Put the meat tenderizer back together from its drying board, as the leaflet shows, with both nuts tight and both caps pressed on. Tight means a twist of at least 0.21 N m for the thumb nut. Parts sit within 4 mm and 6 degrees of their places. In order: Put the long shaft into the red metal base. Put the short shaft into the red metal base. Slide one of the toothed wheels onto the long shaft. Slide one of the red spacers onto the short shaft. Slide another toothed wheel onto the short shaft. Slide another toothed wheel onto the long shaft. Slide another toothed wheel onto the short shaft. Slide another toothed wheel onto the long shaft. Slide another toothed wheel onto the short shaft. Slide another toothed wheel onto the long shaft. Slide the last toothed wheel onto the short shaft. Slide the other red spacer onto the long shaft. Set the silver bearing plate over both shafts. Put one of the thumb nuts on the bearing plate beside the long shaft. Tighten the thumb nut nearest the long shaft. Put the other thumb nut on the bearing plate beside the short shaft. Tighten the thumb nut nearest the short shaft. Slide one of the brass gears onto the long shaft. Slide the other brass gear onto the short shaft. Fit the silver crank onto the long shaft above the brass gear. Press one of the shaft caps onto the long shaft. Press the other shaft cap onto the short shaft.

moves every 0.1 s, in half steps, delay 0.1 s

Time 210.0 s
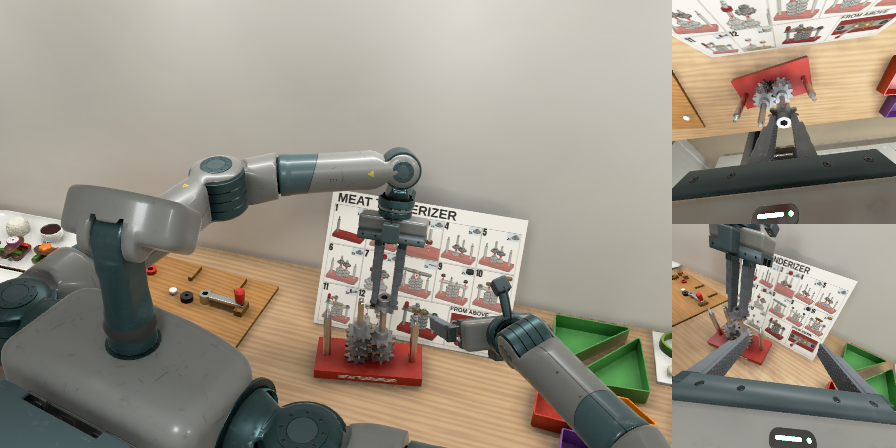C534 R570737523486555583599500516128e601692385 L531748545492594467597500476025e453689555

L498510499
L498512501
L498514499
L496514499
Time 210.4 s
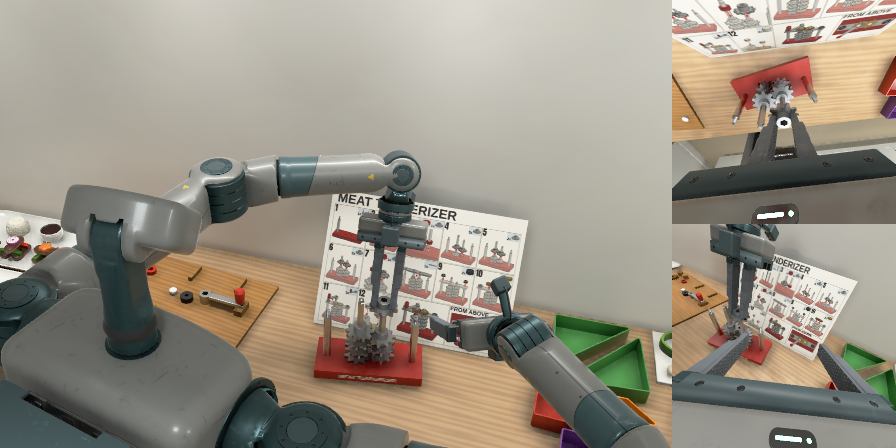C534 R570737523486555583599500516128e601692385 L531750545492594467597500476025e453690555

L496512499
L496512499
L498512499
L498512499
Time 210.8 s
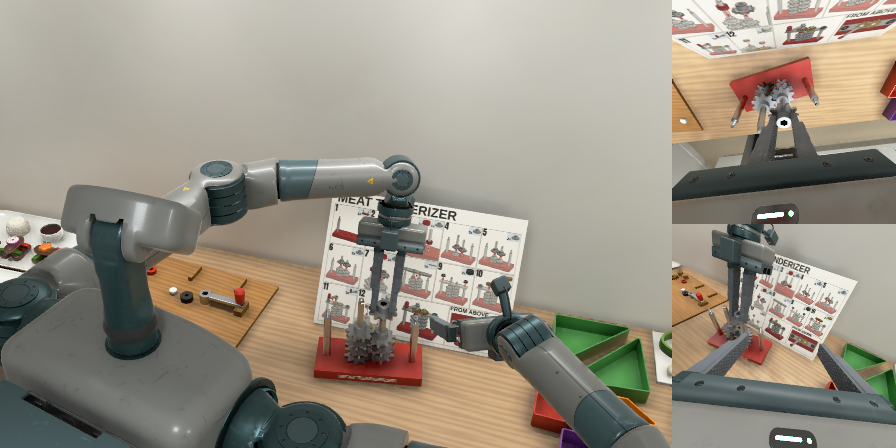C534 R570737523486555583599500516128e601692385 L531753545492594467597500476025e452692555

L498510501
L498508501
L496506499
hold
